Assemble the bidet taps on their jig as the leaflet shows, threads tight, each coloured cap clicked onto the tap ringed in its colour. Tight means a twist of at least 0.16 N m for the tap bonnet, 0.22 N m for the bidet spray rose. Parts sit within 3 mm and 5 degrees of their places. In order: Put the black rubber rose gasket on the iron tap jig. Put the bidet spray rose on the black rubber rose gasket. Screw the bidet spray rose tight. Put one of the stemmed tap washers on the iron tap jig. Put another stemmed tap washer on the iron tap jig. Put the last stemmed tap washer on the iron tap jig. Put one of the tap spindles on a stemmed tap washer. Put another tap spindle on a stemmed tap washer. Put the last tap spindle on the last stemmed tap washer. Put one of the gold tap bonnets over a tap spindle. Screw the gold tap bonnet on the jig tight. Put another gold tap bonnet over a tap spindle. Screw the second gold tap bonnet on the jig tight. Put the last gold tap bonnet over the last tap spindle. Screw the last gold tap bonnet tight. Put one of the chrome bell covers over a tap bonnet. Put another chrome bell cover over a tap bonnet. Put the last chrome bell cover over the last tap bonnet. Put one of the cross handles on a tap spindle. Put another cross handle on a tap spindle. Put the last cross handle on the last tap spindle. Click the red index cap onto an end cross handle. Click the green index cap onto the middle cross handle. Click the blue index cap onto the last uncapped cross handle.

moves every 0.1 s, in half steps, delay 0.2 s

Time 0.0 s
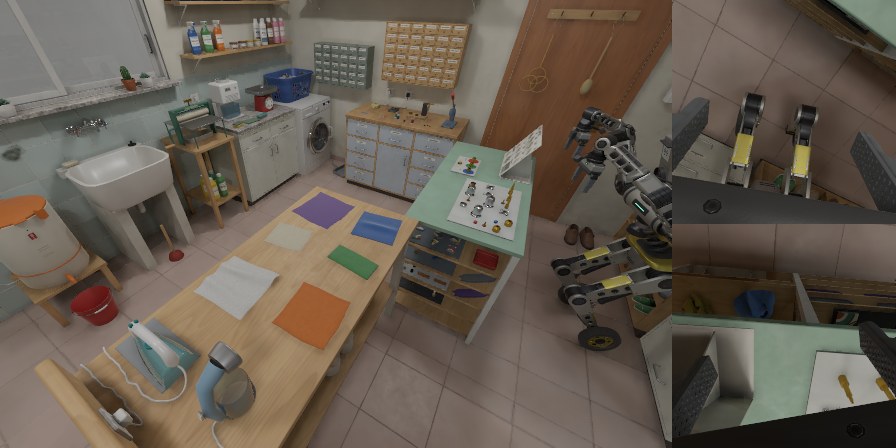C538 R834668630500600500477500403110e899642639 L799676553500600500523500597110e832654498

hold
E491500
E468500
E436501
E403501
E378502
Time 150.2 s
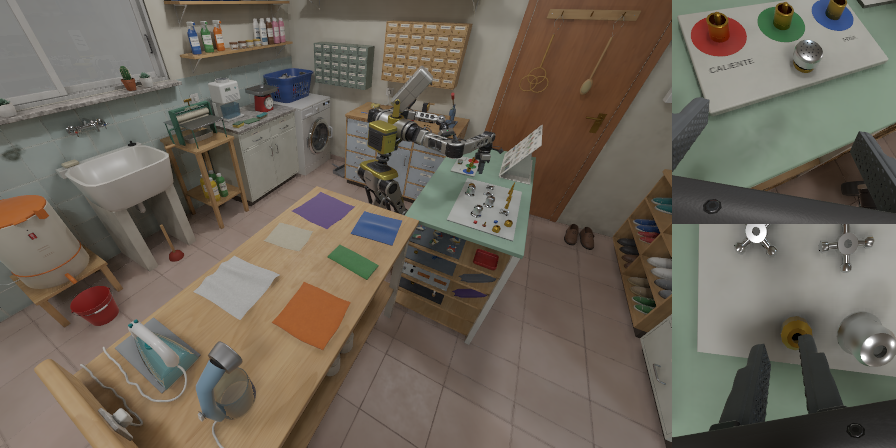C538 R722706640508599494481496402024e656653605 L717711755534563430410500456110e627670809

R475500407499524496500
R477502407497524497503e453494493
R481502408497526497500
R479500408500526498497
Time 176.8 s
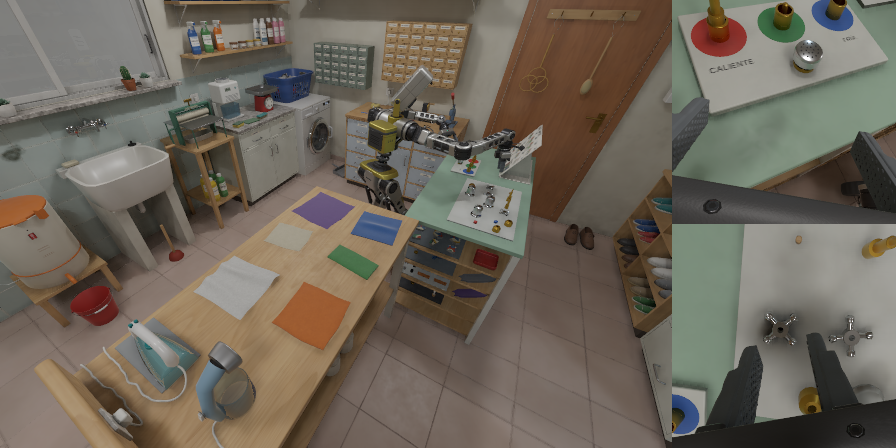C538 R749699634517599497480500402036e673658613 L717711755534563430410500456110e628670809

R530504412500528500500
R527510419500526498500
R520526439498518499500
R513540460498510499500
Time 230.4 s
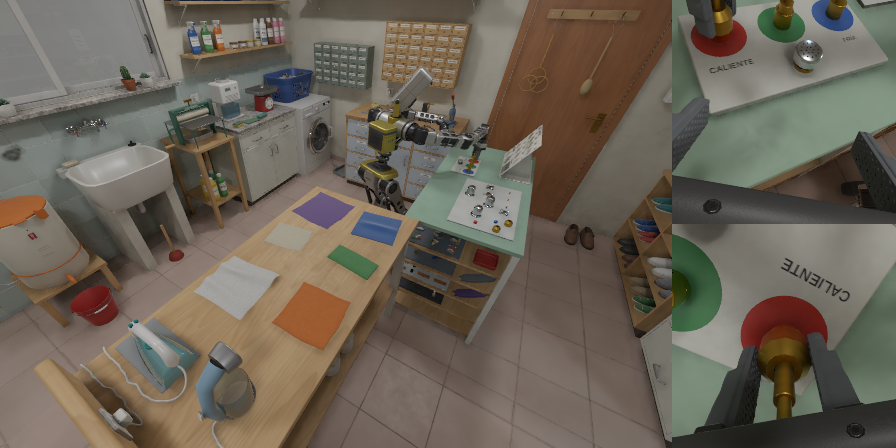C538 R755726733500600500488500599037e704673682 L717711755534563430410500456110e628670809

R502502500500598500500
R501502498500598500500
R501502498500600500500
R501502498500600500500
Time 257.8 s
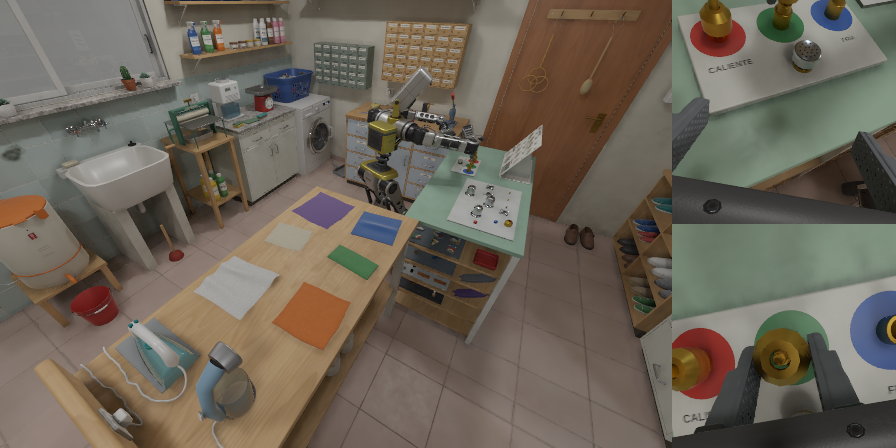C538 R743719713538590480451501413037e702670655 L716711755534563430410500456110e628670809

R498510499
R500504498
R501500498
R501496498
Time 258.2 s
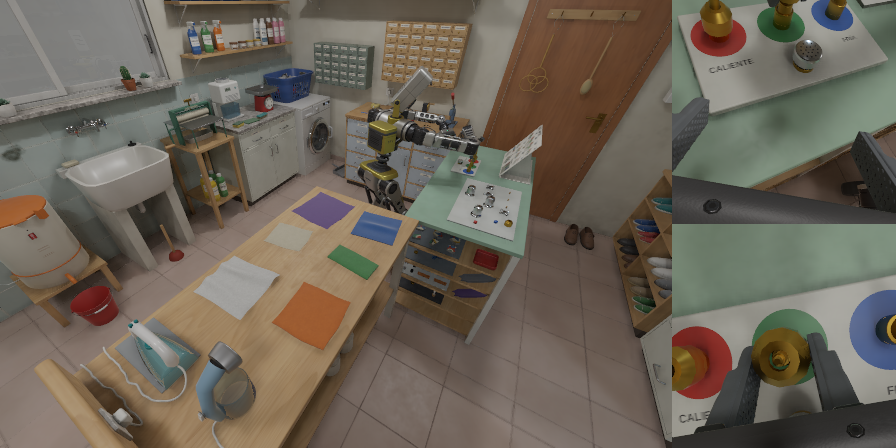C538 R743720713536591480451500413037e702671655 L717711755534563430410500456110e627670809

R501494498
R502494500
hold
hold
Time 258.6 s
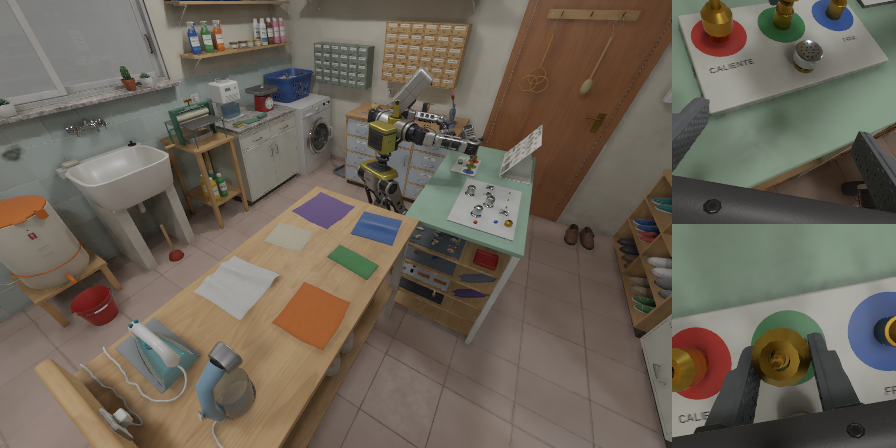C538 R743720712536591480452500413037e702670655 L717711755534563430410500456110e627670809

hold
R498498500503500503500
R499498502503500505500
R499500502504500509500
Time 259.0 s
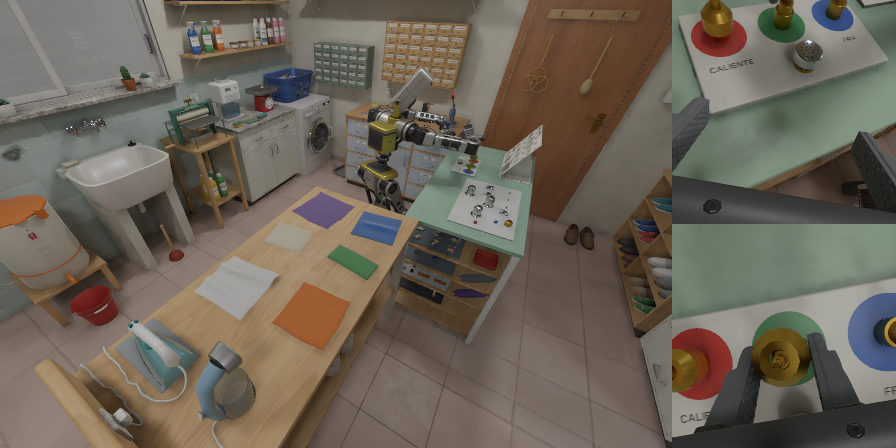C538 R743719713536591480452500412037e702670655 L717711755534563430410500456110e627670809

R497500503507500511500
R496500501504500509500
R498500500503500505500
hold
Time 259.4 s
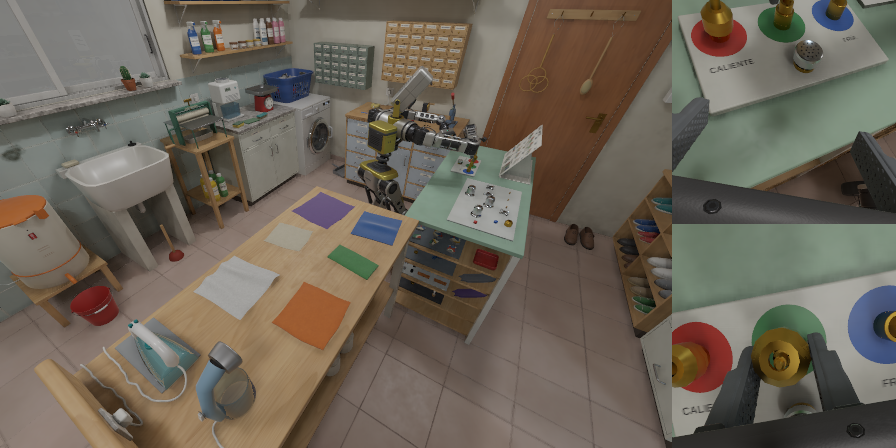C538 R742719713529594484451500413037e702670654 L717711755534563430410500456110e627670809

hold
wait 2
R498500499
R498502499
R500504500
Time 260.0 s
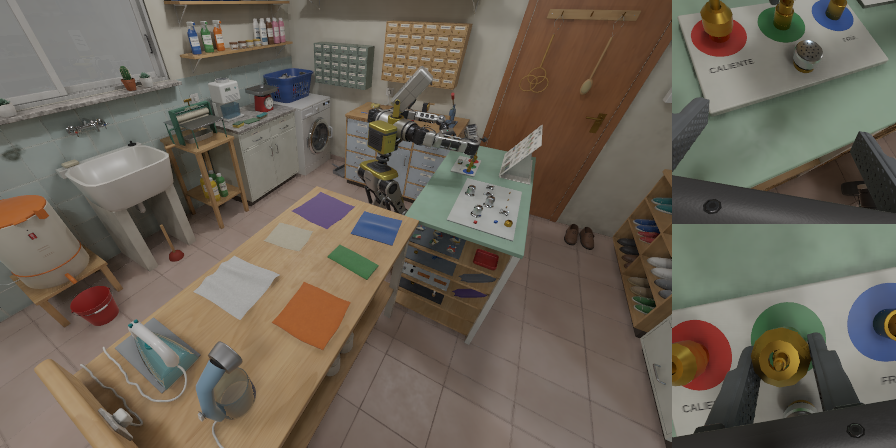C538 R742719713528595485451500413037e702670654 L717711755534563430410500456110e627670809

R500504500
R500504500
R500504500
hold
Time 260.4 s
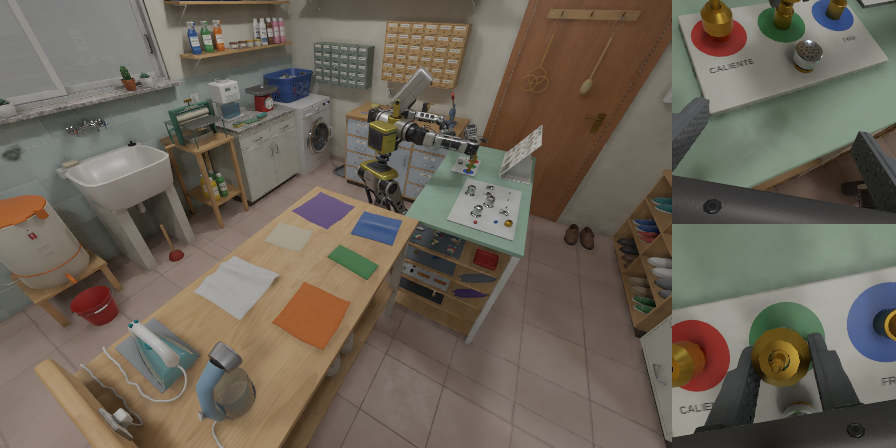C538 R742720713528595485451500413037e702670654 L717711755534563430410500456110e627670809

R500502500
hold
hold
hold
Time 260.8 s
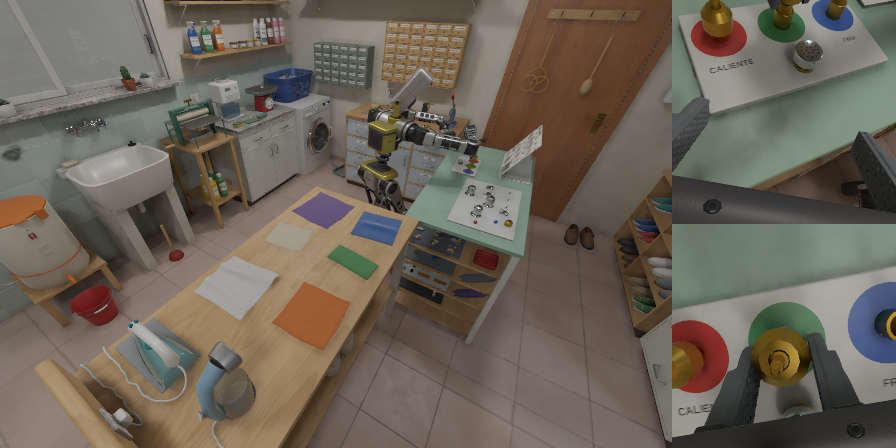C538 R742721713528595485452500413037e701671654 L717711755534563430410500456110e627670809

R500504500
R500508500
R500512500
R500512500
R500512500
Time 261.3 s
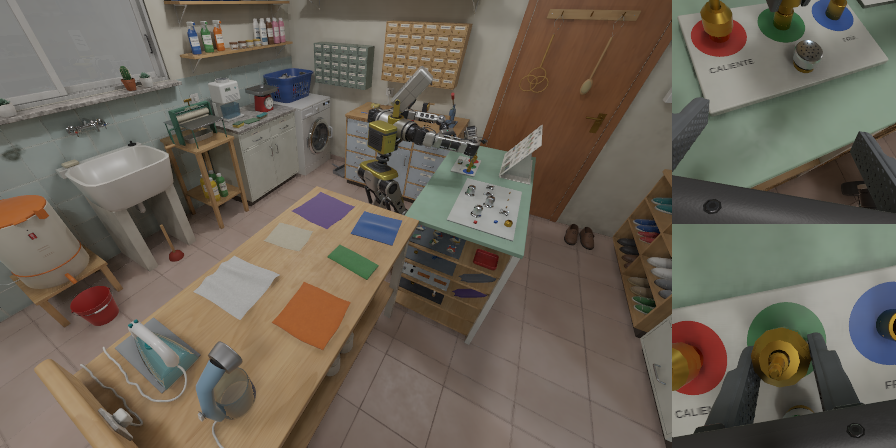C538 R742723713528595485451500413037e701671654 L717711755534563430410500456110e627670809

R500512500
hold
hold
hold
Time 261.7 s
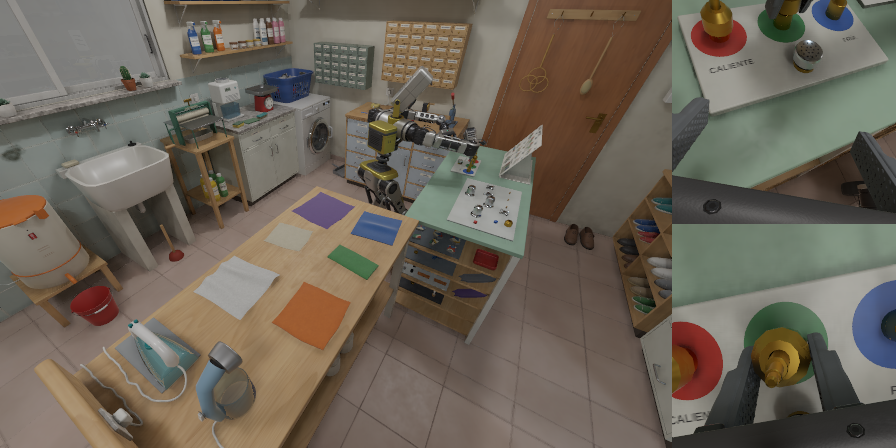C538 R742725713528595485452500413037e701672654 L717711755534563430410500456110e627670809

R500500500500500500514
R500500500500500500513
hold
hold
R500500500500498502500
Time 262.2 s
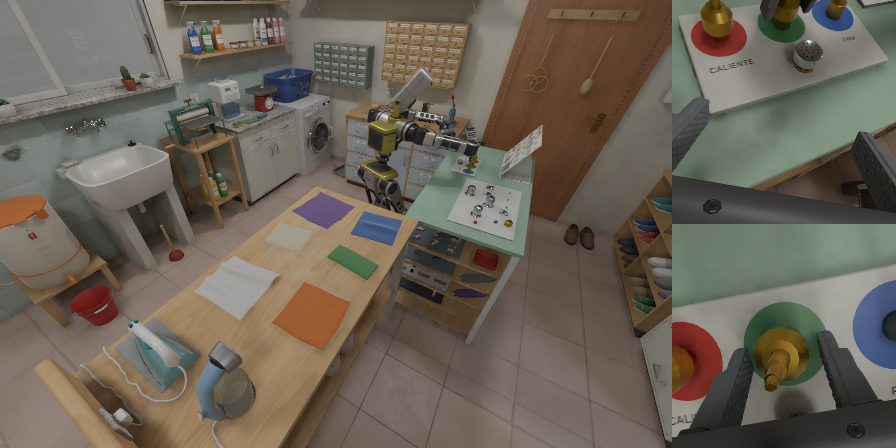C538 R742725713528595485451500413050e701672654 L717711755534563430410500456110e627670809

R500500500500496502500
R500498500501490506500
R500498500502484510500
R502498501503478514500
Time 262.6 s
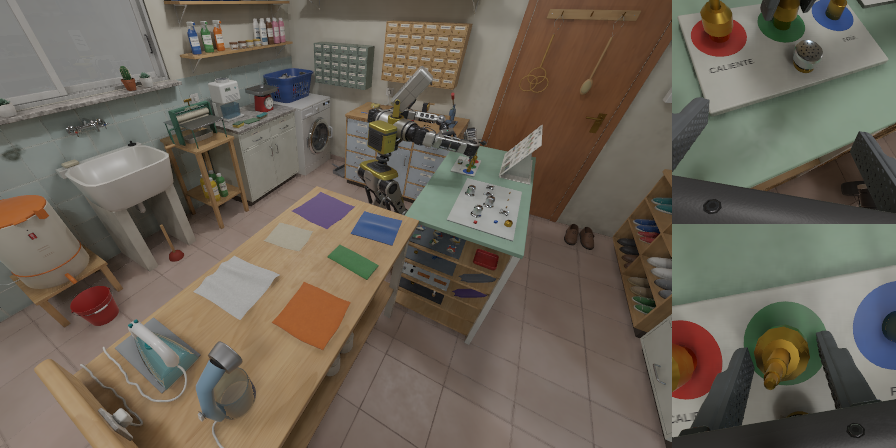C538 R742725713527595486454500411050e701672653 L717711755534563430410500456110e627670809

R500500502504474516500
R500500500504472517500
R500500500504470517500
R502500500504472517500
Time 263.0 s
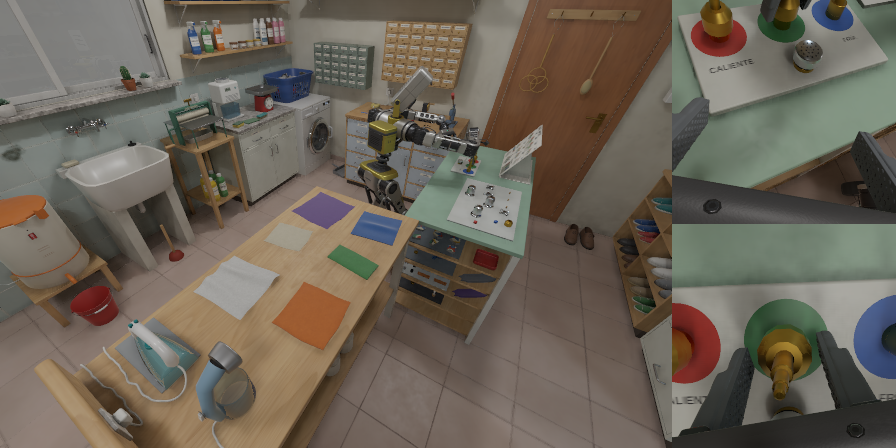C538 R742725713518598492470498405050e701672652 L717711755534563430410500456110e627670809

R500500500504472517500
R500498500504474516500
R500498498503480512500
R500500498502486510500
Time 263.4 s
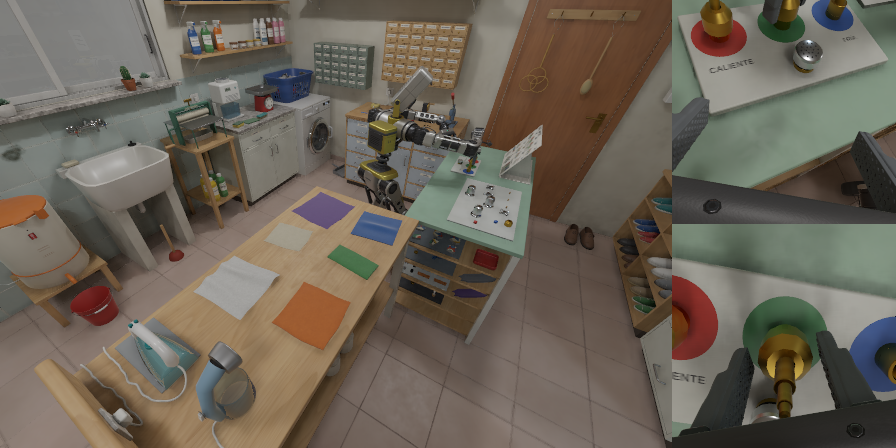C538 R743725713506600498492499400050e701672653 L717711755534563430410500456110e627670809

R500500500501492506500
R500500500500478502500
R500500500500450500500
R500502500500426500500
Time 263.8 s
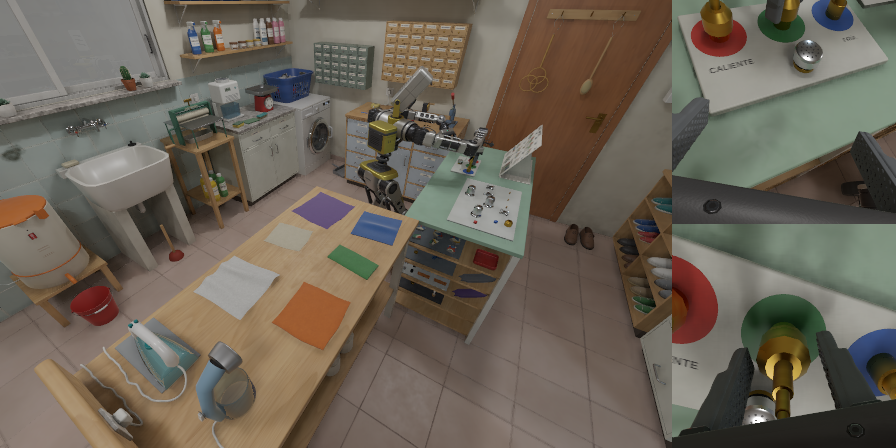C538 R743725713500600500503500400050e701672654 L717711755534563430410500456110e627670809

R500502500500410500500e502492501
R500500500500400500500
R500498500500398500500
R500500500500398500500
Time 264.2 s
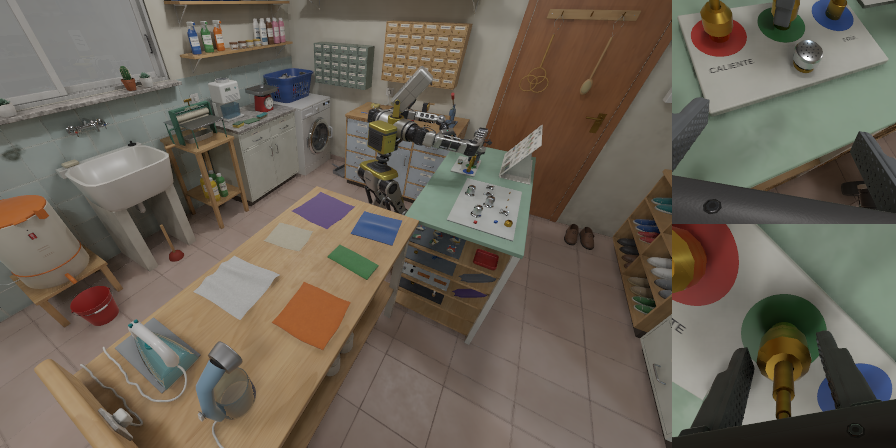C538 R743725713500600500550500413050e701671654 L717711755534563430410500456110e627670809

R500502500500398500500
R500500500500398500500
R500500500500398500500
R500500500500398500500
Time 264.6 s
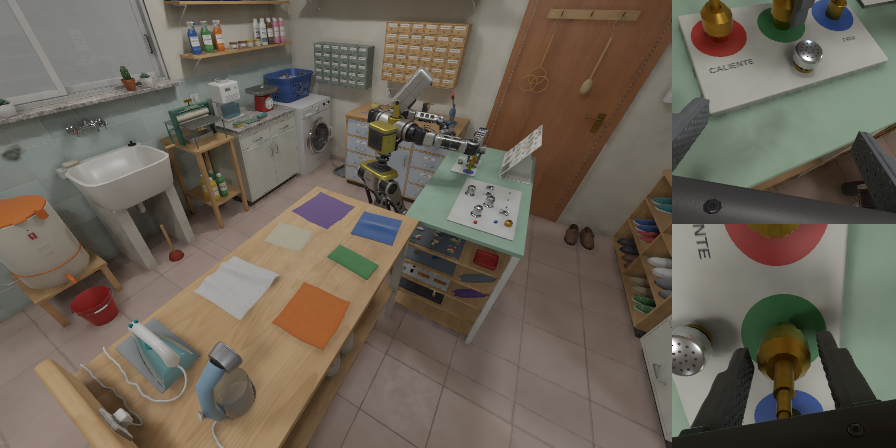C538 R743725713500600500598500482050e701670654 L717711755534563430410500456110e627670809

R500500500500398500500
R500500500500398500500
R500500500500398500500
R502500500500398500500
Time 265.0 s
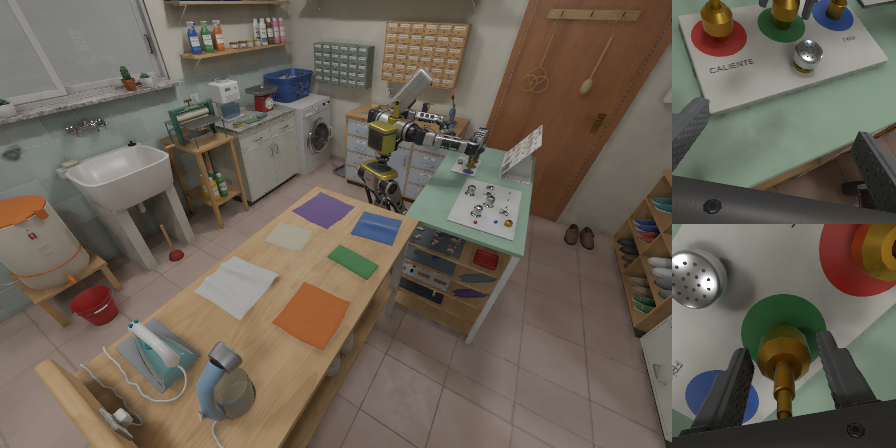C538 R743725713500600500583500556050e701670654 L717711755534563430410500456110e627670809

R502500500500398500500e500490500
R500502500498398500500
R500500500500400500500
R498502500500404500500
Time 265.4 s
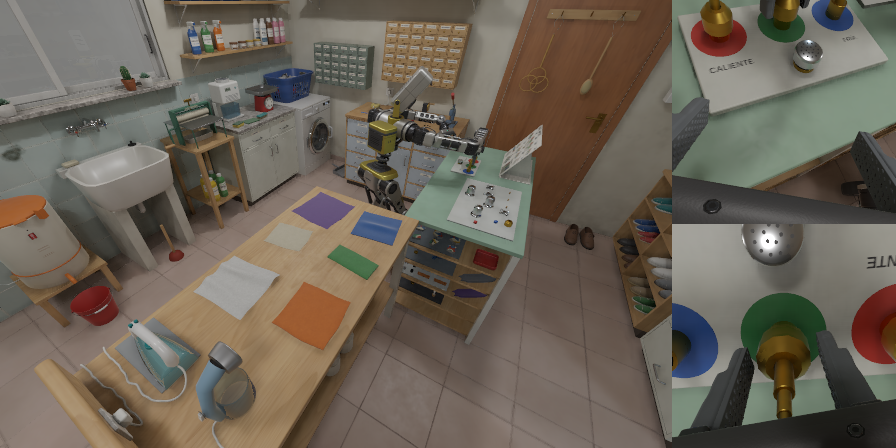C538 R743725713500600500520500598050e702669654 L717711755534563430410500456110e627670809

R500500500500414500500
R500500498500438500500
R500500500500472500500
R500500500
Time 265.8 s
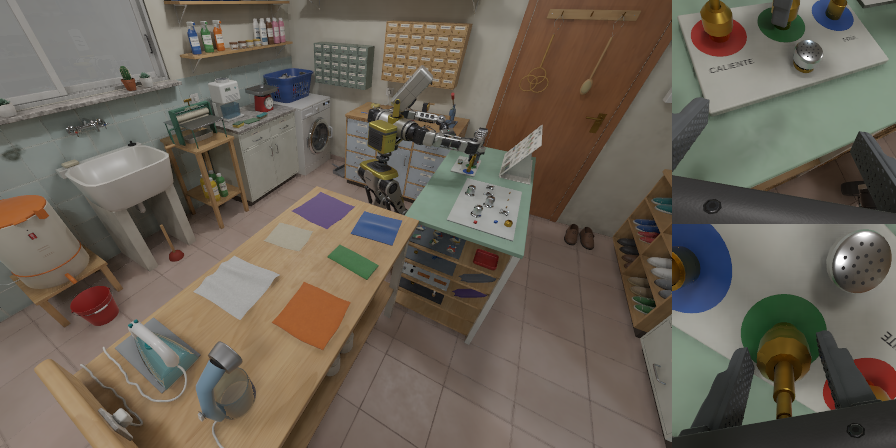C538 R743725713500600500454500589050e701669653 L717711755534563430410500456110e628670809

hold
hold
R500500500500500500496
hold
R500500500500500500496
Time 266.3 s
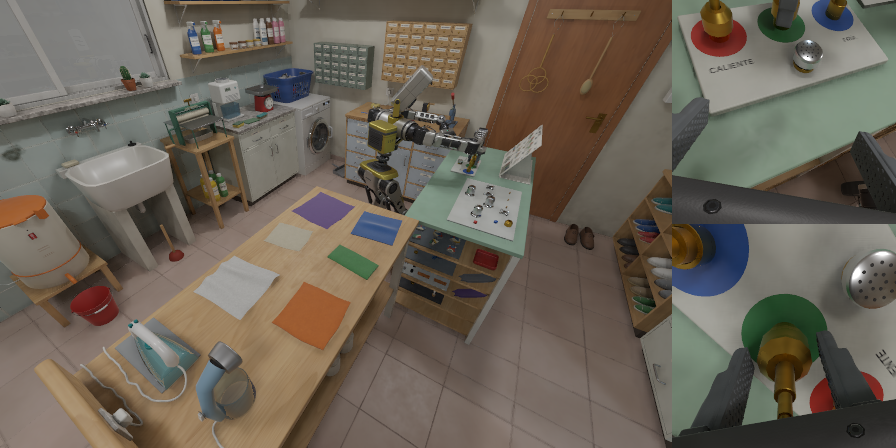C538 R743725713500600500448500586050e702669653 L717711755534563430410500456110e628670809

hold
R500500500500500500496
hold
R500500500500500500496
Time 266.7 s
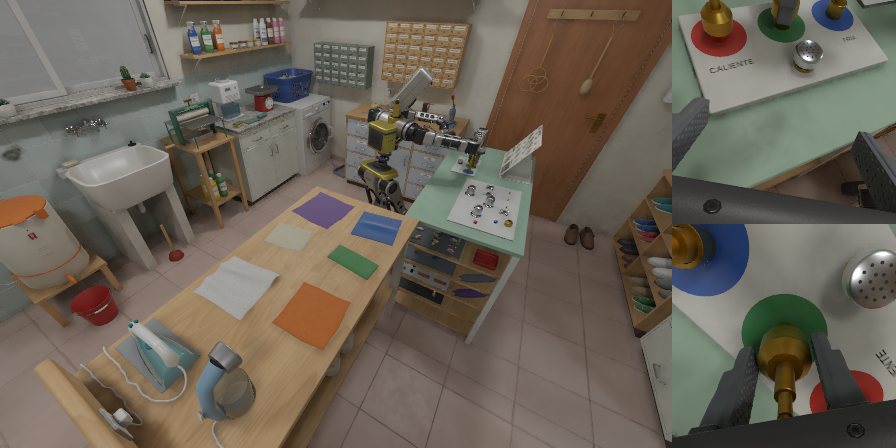C538 R743725713500600500448500586038e702669653 L717711755534563430410500456110e627670809

hold
R502500500500500500496
hold
R500500500500512500500
R500500500500532500500
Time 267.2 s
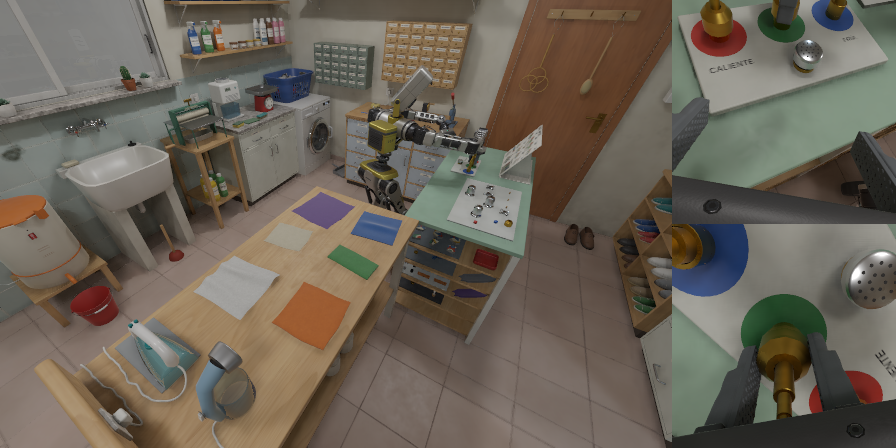C538 R743725713500600500448500586037e702669654 L717711755534563430410500456110e627670809

R500500500500558500500
R502500500500584500500
R502500500500598500500
R502500500500602500500
